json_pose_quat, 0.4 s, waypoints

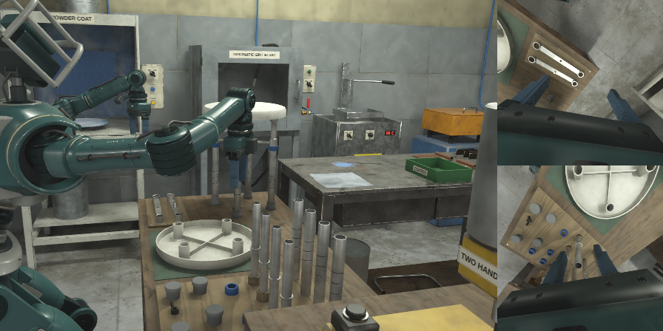R 472 -353 280, 0 0 -100, 83 56 0, 51. L 485 332 294, 0 0 -100, 0 100 0, 110. Base. Camera -176 -1268 607, 58 78 -25, 81 -59 2
{"right": {"position": [0.472, -0.353, 0.280], "rotation": [0.001, -0.468, -0.884, -0.001], "gripper": 0.051}, "left": {"position": [0.485, 0.332, 0.294], "rotation": [0.000, 0.000, 1.000, 0.000], "gripper": 0.110}, "base": [0.000, 0.000, 0.000]}

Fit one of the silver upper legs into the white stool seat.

{"right": {"position": [0.487, -0.411, 0.275], "rotation": [0.001, -0.543, -0.840, -0.001]}, "left": {"position": [0.485, 0.332, 0.293]}}
